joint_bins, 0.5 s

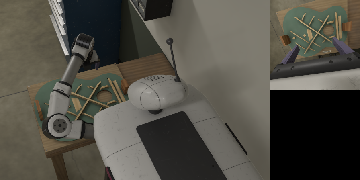R joints -82 112 60 114 64 97 -41, 632 114 276, 20 0 -98, 0 -100 0, 110. Torso joints 627. Base. Camera -342 364 1404, 54 -30 -78, -40 -91 7

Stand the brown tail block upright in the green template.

done
